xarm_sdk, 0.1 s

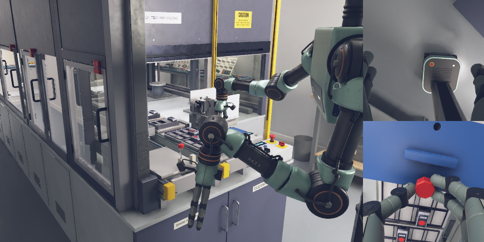R 494 -625 286, 0 0 -100, 38 92 0, 18, tips 0 -18 145, 12 17 146, -12 17 147. L 428 229 310, 13 1 -99, 2 -100 0, 126, tips 0 75 145, 12 -74 147, -12 -74 147. Base. Camera 278 989 798, 25 -92 -29, -97 -26 0
right.set_servo_cartesian([493.7, -625.4, 285.5, 179.9, 0.1, 157.4])
right.set_gripper_position(124)
right.move_thumb(0.0, -18.2, 145.2)
right.move_index(11.5, 17.3, 146.2)
right.move_middle(-11.5, 17.3, 146.5)
left.set_servo_cartesian([428.2, 229.5, 310.0, -179.7, -7.4, 0.9])
left.set_gripper_position(850)
left.move_thumb(0.0, 75.1, 145.4)
left.move_index(11.5, -74.1, 146.5)
left.move_middle(-11.5, -74.1, 146.5)
base.move(0.0, 0.0, 0.0)

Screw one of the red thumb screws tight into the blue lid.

right.set_servo_cartesian([492.8, -624.6, 285.9, 179.9, 0.0, 130.9])
right.set_gripper_position(23)
right.move_thumb(0.0, -2.0, 138.6)
right.move_index(11.5, 6.8, 142.5)
right.move_middle(-11.5, 5.6, 141.8)
left.set_servo_cartesian([428.3, 230.0, 309.9, -179.8, -7.5, 0.9])
